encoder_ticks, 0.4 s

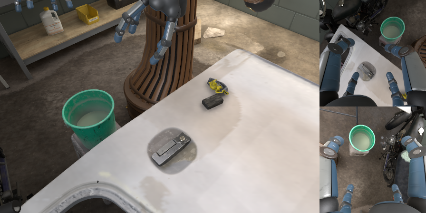R joints 28 70 -61 119 70 -99 120, 637 35 1154, 29 38 -88, 76 -65 -3, 195, tips 0 -110 179, 109 0 179, 0 109 179, -109 0 179. L joints 96 75 -58 111 -83 94 -87, 547 592 1206, 47 -28 -84, -22 -96 19, 119, tips 0 59 186, 80 0 185, 0 -80 185, -80 0 185. Torso joints 330. Camera 908 1099 1599, -42 -52 -75, -75 66 -4
2369,2844,1354,3405,2842,921,3408,195,0,-110,179,109,0,179,0,109,179,-109,0,179,3143,2898,1392,3310,1105,3115,1060,119,0,59,186,80,0,185,0,-80,185,-80,0,185,330

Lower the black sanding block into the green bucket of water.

2369,2844,1354,3405,2842,921,3408,195,0,-110,179,109,0,179,0,109,179,-109,0,179,3143,2898,1392,3310,1106,3115,1060,62,0,13,169,56,0,185,0,-66,185,-56,0,185,330
